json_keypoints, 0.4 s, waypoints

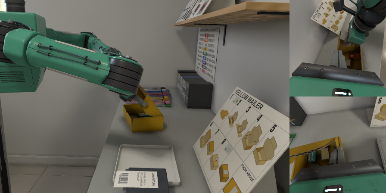R 578 -93 136, 78 -3 -63, -7 -100 -4, 2. L 550 13 231, 43 -77 -48, -74 0 -67, 2. Base. Camera 278 -1143 457, 27 93 -25, 96 -27 3
{"right": {"points": [484.9, -89.9, 211.3, 579.2, -82.2, 136.7, 577.7, -104.0, 135.7]}, "left": {"points": [499.2, 104.7, 288.3, 542.3, 12.6, 223.7, 558.6, 12.6, 238.4]}, "base": [0.0, 0.0, 0.000]}

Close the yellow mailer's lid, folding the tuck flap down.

{"right": {"points": [483.3, -89.6, 212.5, 578.1, -73.9, 138.1, 575.4, -111.7, 136.5]}, "left": {"points": [499.0, 104.5, 287.8, 543.1, 12.3, 224.2, 558.1, 12.4, 237.6]}, "base": [-0.1, 0.0, 0.000]}
